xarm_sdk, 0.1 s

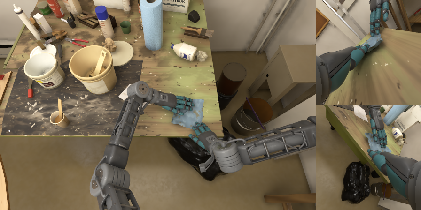R 390 64 798, -9 -12 -99, 94 31 -12, 32, tips 55 104 75, 27 144 96, 4 157 97, -17 145 97. L 589 199 768, 11 -20 -97, 6 98 -19, 30, tips 56 -104 74, 27 -144 97, 5 -154 101, -17 -145 97. Base. Camera 193 232 1587, 46 4 -89, 1 -100 -4
right.set_servo_cartesian([390.2, 64.1, 797.7, -173.1, 4.7, 108.6])
right.set_gripper_position(279)
right.move_thumb(55.5, 103.8, 74.7)
right.move_index(26.8, 143.8, 96.4)
right.move_middle(4.2, 157.0, 97.1)
right.move_ring(-17.5, 145.2, 97.4)
left.set_servo_cartesian([588.9, 199.4, 767.6, -168.8, 6.6, 177.9])
left.set_gripper_position(264)
left.move_thumb(56.0, -103.9, 74.2)
left.move_index(27.2, -143.7, 96.5)
left.move_middle(4.7, -153.8, 101.4)
left.move_ring(-17.4, -144.8, 96.9)
base.move(0.0, 0.0, 0.0)

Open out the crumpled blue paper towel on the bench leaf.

right.set_servo_cartesian([374.1, 59.5, 794.8, -172.0, 4.7, 108.7])
right.set_gripper_position(139)
right.move_index(26.8, 143.2, 97.4)
right.move_middle(4.2, 148.0, 107.1)
right.move_ring(-17.4, 145.3, 97.3)
left.set_servo_cartesian([582.7, 206.9, 745.9, -175.1, 5.5, 177.8])
left.set_gripper_position(127)
left.move_thumb(55.7, -104.1, 74.5)
left.move_index(25.2, -125.2, 112.9)
left.move_middle(6.1, -127.1, 123.0)
left.move_ring(-17.4, -145.1, 96.6)
